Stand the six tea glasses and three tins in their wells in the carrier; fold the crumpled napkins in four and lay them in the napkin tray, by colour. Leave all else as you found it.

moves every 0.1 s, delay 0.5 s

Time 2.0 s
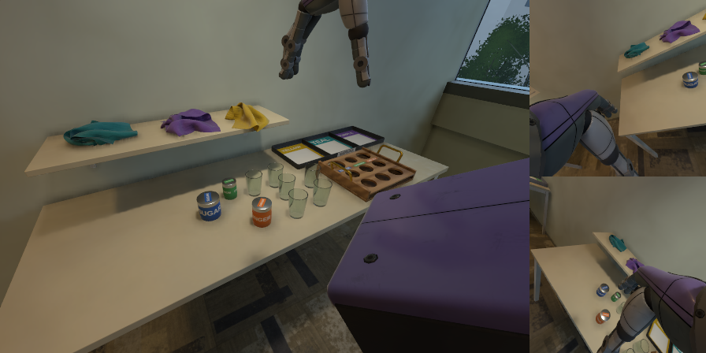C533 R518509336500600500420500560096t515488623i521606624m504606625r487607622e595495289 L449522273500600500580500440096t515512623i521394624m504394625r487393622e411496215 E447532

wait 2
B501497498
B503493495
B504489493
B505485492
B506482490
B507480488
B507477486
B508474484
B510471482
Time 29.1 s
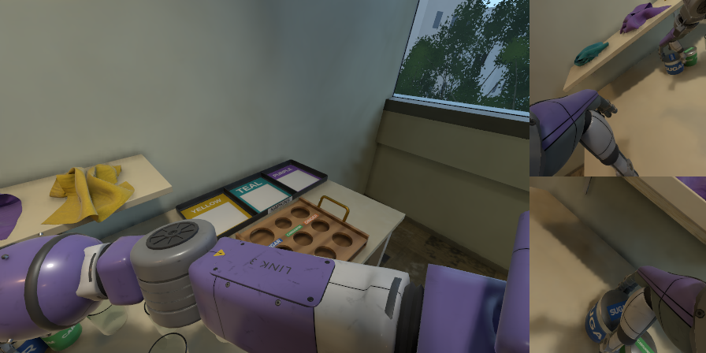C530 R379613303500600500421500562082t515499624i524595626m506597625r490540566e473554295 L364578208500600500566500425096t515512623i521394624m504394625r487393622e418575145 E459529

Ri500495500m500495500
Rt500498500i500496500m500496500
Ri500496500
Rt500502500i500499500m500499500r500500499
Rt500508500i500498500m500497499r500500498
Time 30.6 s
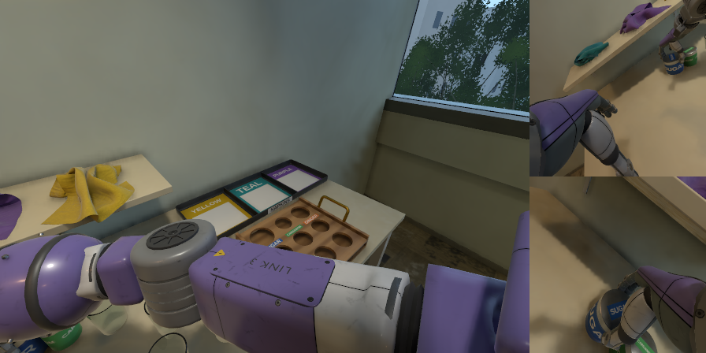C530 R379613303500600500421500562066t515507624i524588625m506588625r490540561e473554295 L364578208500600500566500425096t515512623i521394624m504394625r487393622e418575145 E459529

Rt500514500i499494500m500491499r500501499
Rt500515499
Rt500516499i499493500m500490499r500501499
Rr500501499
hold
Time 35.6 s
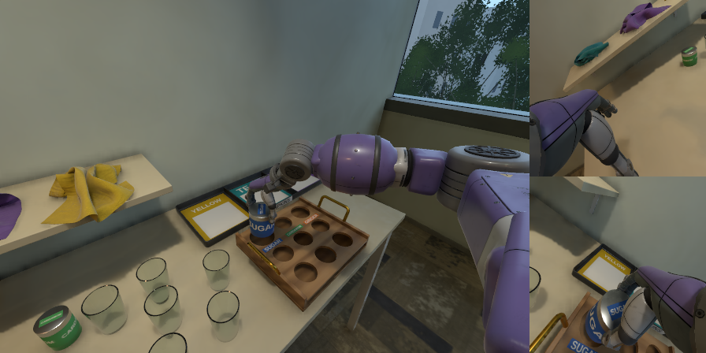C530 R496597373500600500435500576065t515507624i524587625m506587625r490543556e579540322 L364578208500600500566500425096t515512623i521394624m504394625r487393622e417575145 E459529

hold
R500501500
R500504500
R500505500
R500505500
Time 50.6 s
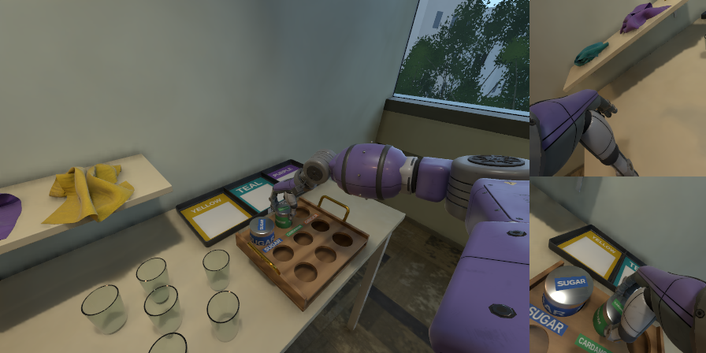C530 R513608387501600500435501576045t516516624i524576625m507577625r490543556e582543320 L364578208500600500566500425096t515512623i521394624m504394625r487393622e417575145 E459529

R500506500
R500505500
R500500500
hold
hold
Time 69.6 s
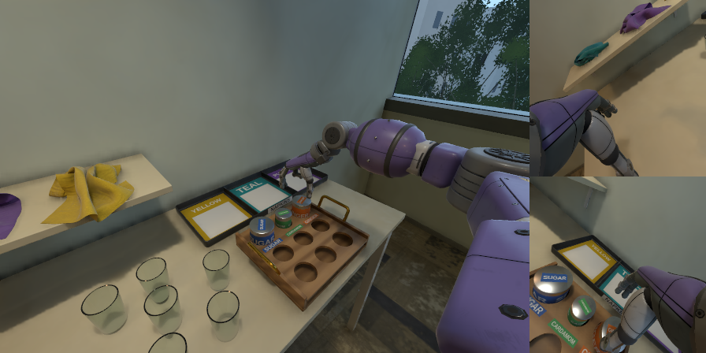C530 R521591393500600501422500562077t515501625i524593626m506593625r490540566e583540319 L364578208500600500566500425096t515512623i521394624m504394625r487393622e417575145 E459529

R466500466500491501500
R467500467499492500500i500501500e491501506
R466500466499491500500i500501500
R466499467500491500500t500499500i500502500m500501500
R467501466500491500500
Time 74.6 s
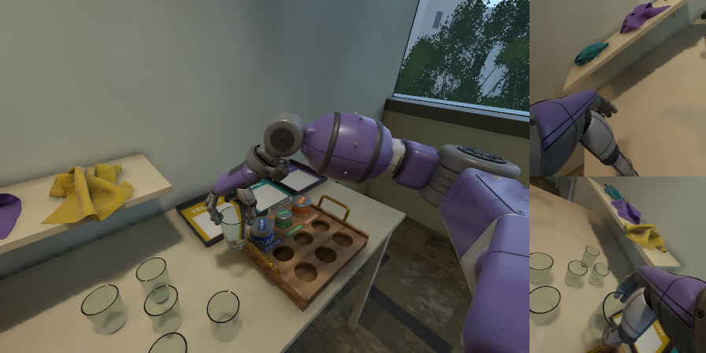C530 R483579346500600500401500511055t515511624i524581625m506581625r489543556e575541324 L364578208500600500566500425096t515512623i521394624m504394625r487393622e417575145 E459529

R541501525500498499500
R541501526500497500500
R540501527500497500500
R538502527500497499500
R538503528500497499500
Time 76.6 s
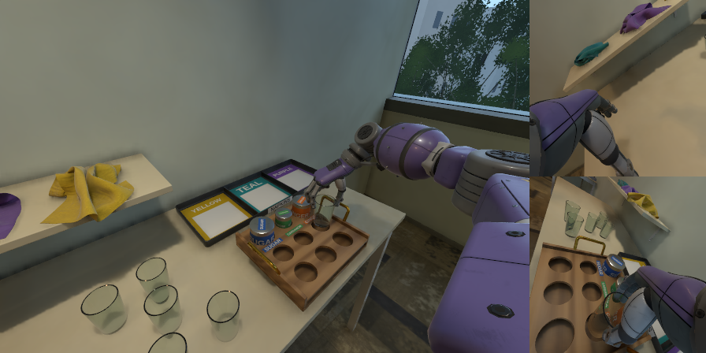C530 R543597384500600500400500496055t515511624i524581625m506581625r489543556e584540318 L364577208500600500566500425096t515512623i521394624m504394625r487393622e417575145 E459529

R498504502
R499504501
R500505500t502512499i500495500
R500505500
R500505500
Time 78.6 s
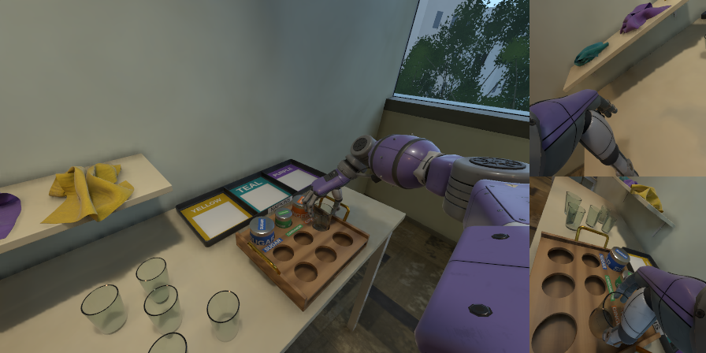C530 R543606385500600500400500496055t515511624i524582626m506581625r489543556e582544320 L364577208500600500566500425096t515512623i521394624m504394625r487393622e417575145 E459529

hold
hold
hold
Rt500509500i499496500m500495500
Rt500503500i500499500m500498500
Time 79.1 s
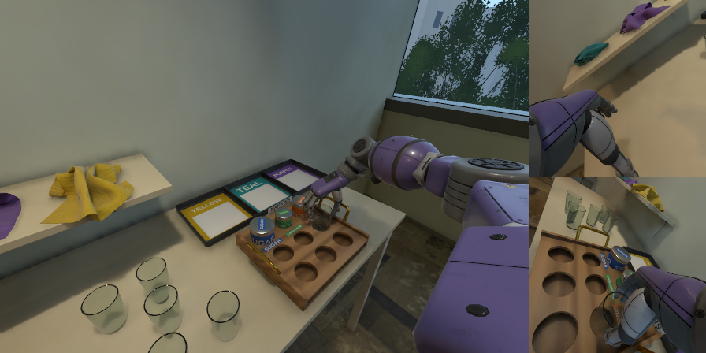C530 R543606385500600500400500496055t515511624i524581626m506581625r489543556e581544320 L364577208500600500566500425096t515512623i521394624m504394625r487393622e417574145 E459529

Rt500499500i500501500m500501500
Rt500499500i500501500
Rt500498500i500502500m500502500
Rt500498500i500503500m500503500
Rt500495500i500506500m500506500r500499502
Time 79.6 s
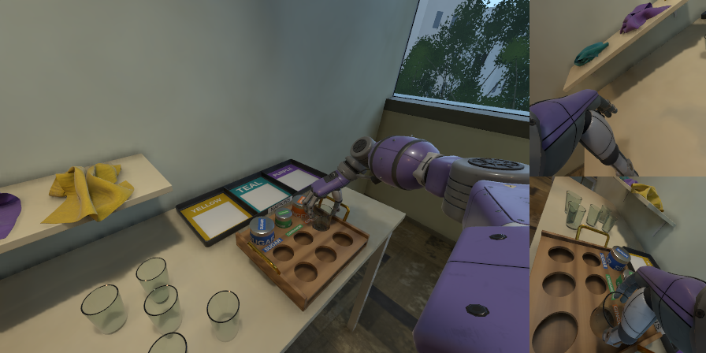C530 R543606385500600500400500496056t515511624i524582626m506582625r489543556e581544320 L364577208500600500566500425096t515512623i521394624m504394625r487393622e417575145 E459529

Rt500495500i500506500m500506500r500499505
Rr501499505
Rr501499506
Rr500499505
Rr500499504
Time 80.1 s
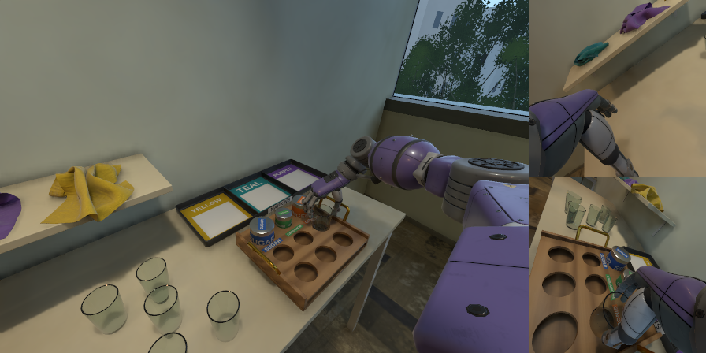C530 R543606385500600500400500496062t515508624i524585626m506585625r489543556e581544320 L364577208500600500566500425096t515512623i521394624m504394625r487393622e417575145 E459529

hold
Rr500500501
Rr500500501
R500498500
R500489500
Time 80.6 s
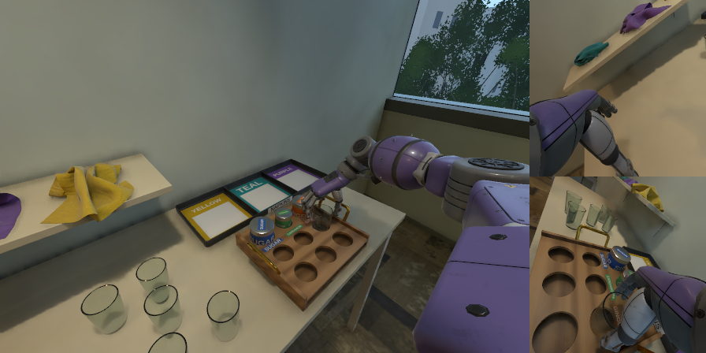C530 R543606385500600500400500496071t515504624i524590626m506590625r490541564e581544320 L364577208500600500566500425096t515512623i521394624m504394625r487393622e417575145 E459529

R500479499
R497468497500501500500
R493464493500502500500m500501500
R483473482500502500500
R472486472500502500500t500499500i500501500m500501500
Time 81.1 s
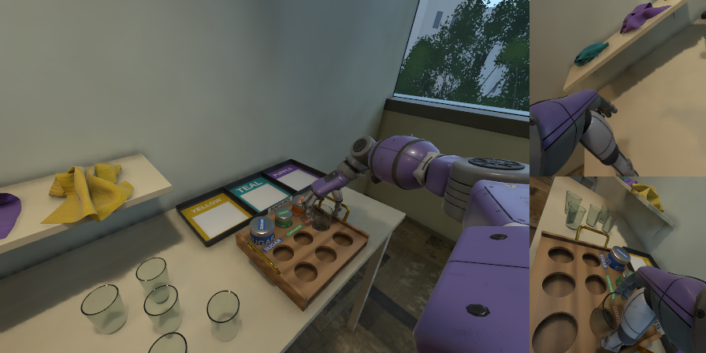C530 R543604385500600500400500496071t515503624i524590626m506590625r490540566e582543319 L364577208500600500566500425096t515512623i521394624m504394625r487393622e417574145 E459529

R467495468499502500500
R466499467499502500500t500498500i500502500m500501500
R467501467500502501500
R467501466500502501500m500502500
R467501466t500499500
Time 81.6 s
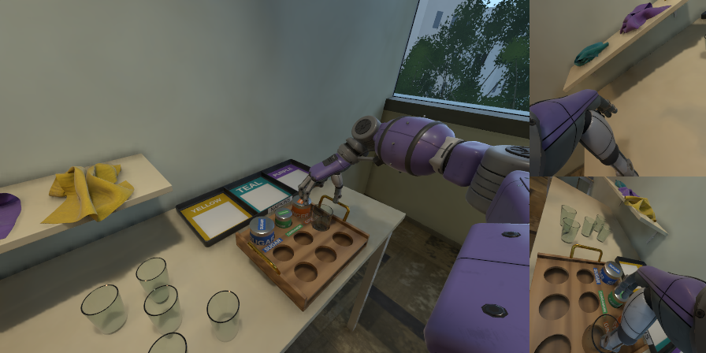C530 R535590378500600501400500499072t515503624i524590626m506591625r490540566e589537315 L364577208500600500566500425096t515512623i521394624m504394625r487393622e417574145 E459529

R467500467499501501500t500499500i500501500
R467500468500502501500t500499500m500501500
R467501467500502500500t500498500i500502500m500501500
R469501467t500499500m500501500
R469501466499502501500t500499500m500502500
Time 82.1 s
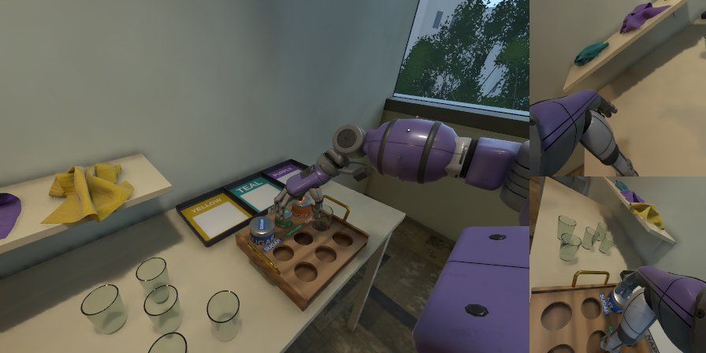C530 R517590359501600501400501503076t515501625i524592626m506593625r490540566e593533311 L364577208500600500566500425096t515512623i521394624m504394625r487393622e417574145 E459529

R470501465m500501500
R471501463500502500500t500499500i500501500m500501500
R471502462500502500500t500499500m500501500
R472502463t500498500i500502500m500502500e482510513
R473503463500502500500t500499500
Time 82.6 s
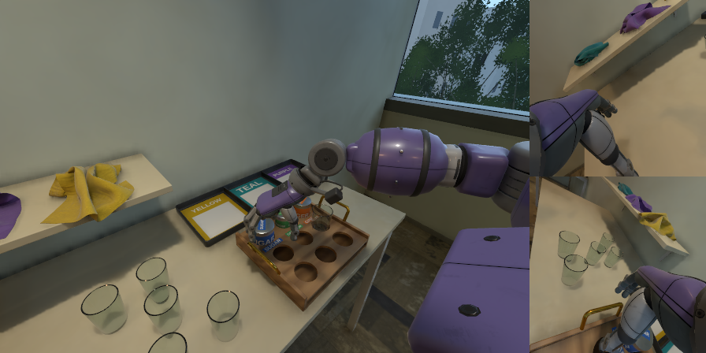C530 R500591341500600500400500506079t515500624i524594626m506594625r490540566e591535313 L364577208500600500566500425096t515512623i521394624m504394625r487393622e417574145 E459529

R474506466
R479518474499501500500
R487528484
R494531493
R499528498
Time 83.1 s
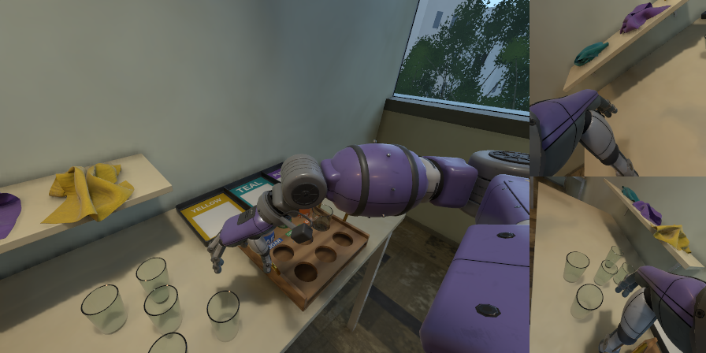C530 R484592321500600501400500510084t515497624i524596626m506596625r490540566e582542319 L364577208500600500566500425096t515512623i521394624m504394625r487393622e417574145 E459529

R500521500
R500515500
R500508500
hold
hold
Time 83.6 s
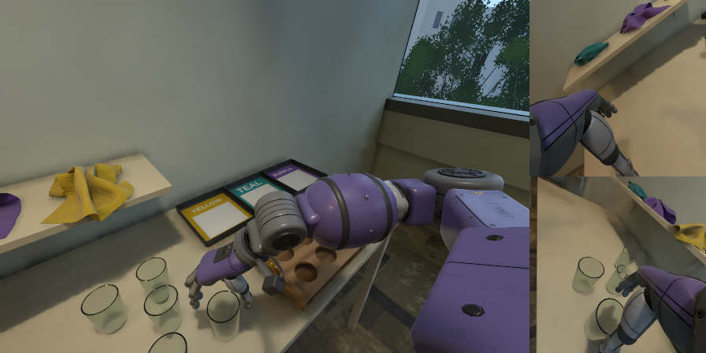C530 R477603313501600500401501511084t515497624i524596626m506596625r490540566e575549322 L364577208500600500566500425096t515512623i521394624m504394625r487393622e417574145 E459529

hold
Rt500505500i499496500m500494500
Rt500511500i499490500m500489500
Rt500512500i500490500m500488500
Rt500511500i500490500m500488500
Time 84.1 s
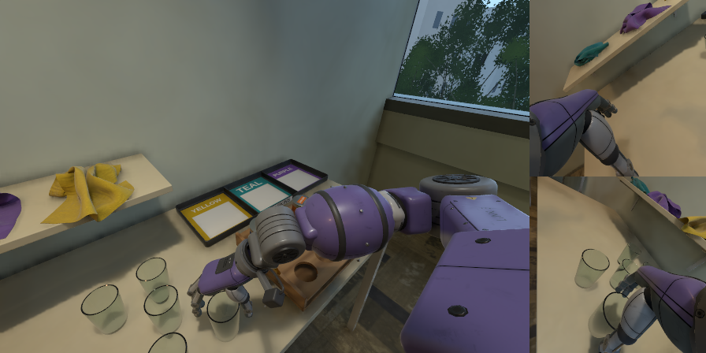C530 R477609313500600500401500511084t515497624i524596626m506596625r490540566e575552322 L364577208500600500566500425096t515512623i521394624m504394625r487393622e417575145 E459529

Rt500504500i500491500m500495500
Rt500498500i500496500m500499500
Rt500499500i500501500m500499500
Rt500506500i500500499m500497500r500500499
Rt500510499i500496499m500495499r500500497
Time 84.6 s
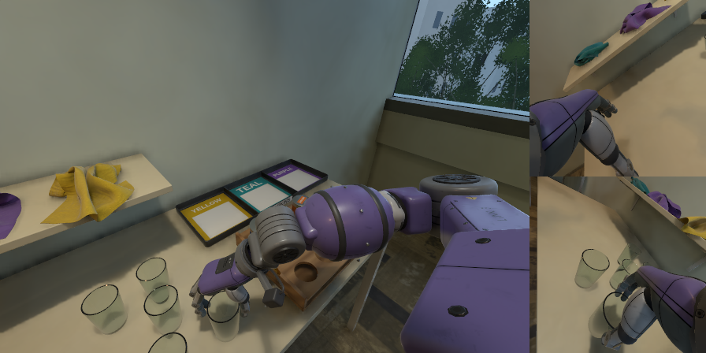C530 R477609313500600500401500510059t515510625i524585626m506583625r490540566e575552322 L364577208500600500566500425096t515512623i521394624m504394625r487393622e417575145 E459529

Rt501512499i500495499m500494498
Rm500494499r500500497
Rt500512499i499494500m500492499r500500497
hold
Rr500500497
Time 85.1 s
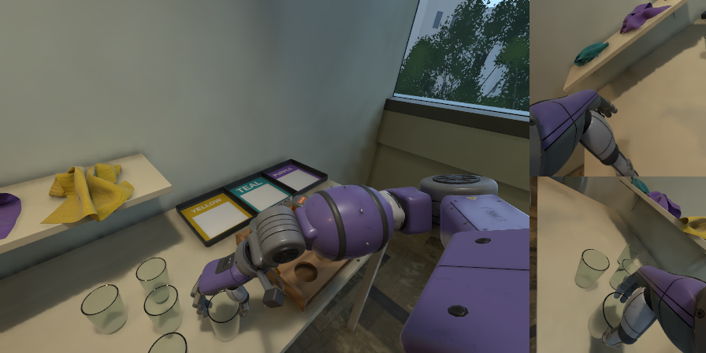C530 R477609313500600500401500511057t515510625i524582625m506582626r490540566e575552322 L364577208500600500566500425096t515512623i521394624m504394625r487393622e417575145 E459529

hold
R500494500r500501497
R499483501
R499471502500499500500
R498460502r500501498
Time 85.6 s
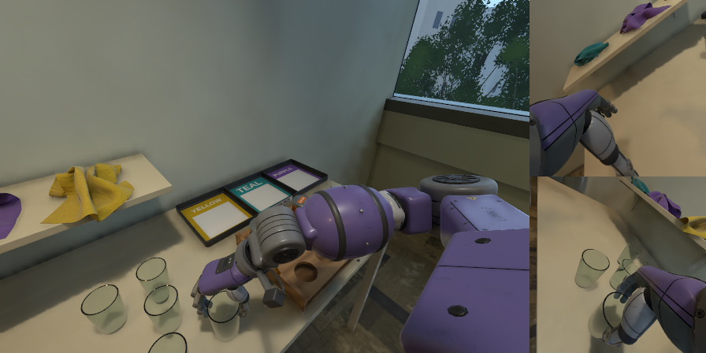C530 R477609313500600500401500510055t515511624i524581625m506581625r490540560e575552322 L364577208500600500566500425096t515512623i521394624m504394625r487393622e417575145 E459529

R499454503500498500500
R500452504500498500500
R505459511500498500500
R514470523500497500500
R521483532
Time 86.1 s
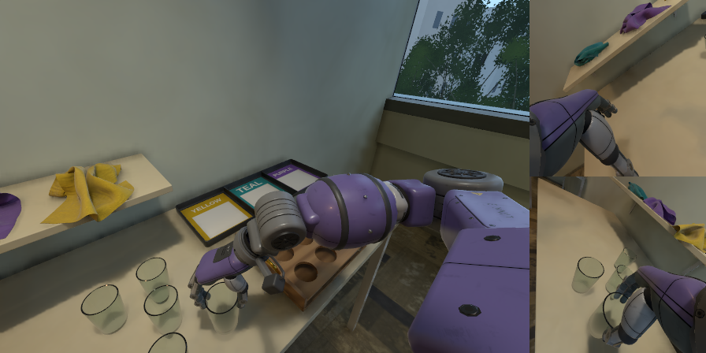C530 R477597313500600500400500510055t515511624i524581625m506581625r490542557e575548323 L364577208500600500566500425096t515512623i521394624m504394625r487393622e417575145 E459529

R525493536500498500500
R528499538500498500500
R529501539500498500500
R529501537
R532501536500498499500
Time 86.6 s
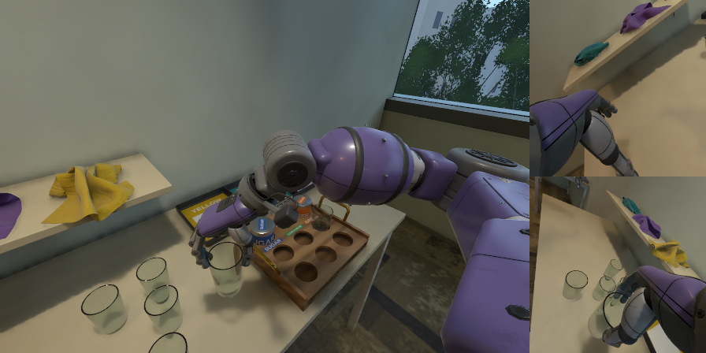C530 R482579323500600500400500505055t515511624i524581625m506581625r490542556e580541321 L364577208500600500566500425096t515512623i521394624m504394625r487393622e417575145 E459529

R534501535
R534501534501498500500
R534501534501498500500
R533502533500498499500
R534502533500498499500
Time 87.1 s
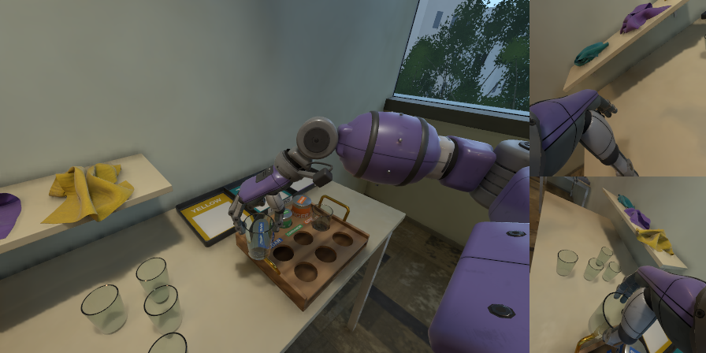C530 R496579341500600500400500502055t515511624i524581625m506581625r490542556e588536316 L364577208500600500566500425096t515512623i521394624m504394625r487393622e417575145 E459529

R534502533500498500500
R530509529
R520523519501499499500
R511531510
R504530504
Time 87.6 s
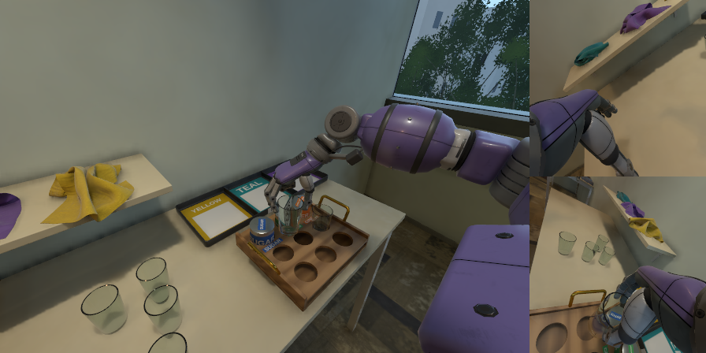C530 R517580361500600500400500498055t515511624i524581625m506581625r490542556e591534312 L364577208500600500566500425096t515512623i521394624m504394625r487393622e417575145 E459529

R501525501500500500500
R500518500
R500510499
R500504499
hold
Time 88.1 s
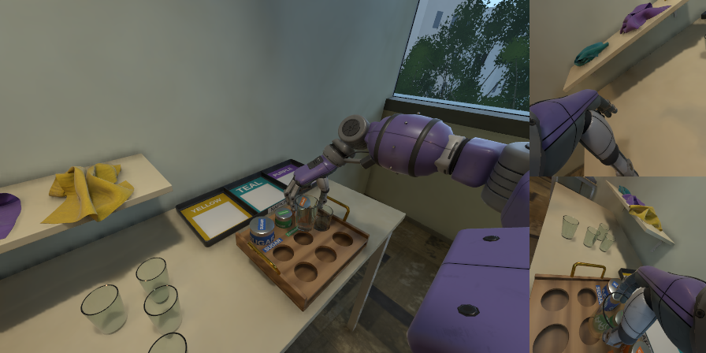C530 R527590371500600500400500496055t515511624i524581625m506581625r490542556e590536314 L364577208500600500566500425096t515512623i521394624m504394625r487393622e417575145 E459529

hold
hold
R500500500
R500502500
R500504500
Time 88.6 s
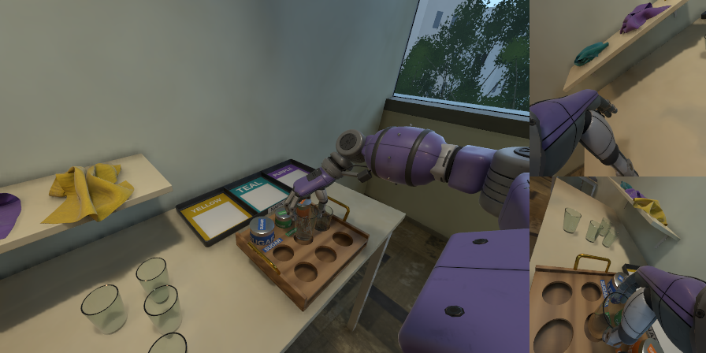C530 R527597371500600500400500496055t515511624i524581625m506581625r490542556e590537314 L364577208500600500566500425096t515512623i521394624m504394625r487393622e417575145 E459529

R499505500
R500505500
R500505500
R500505500
R500505500
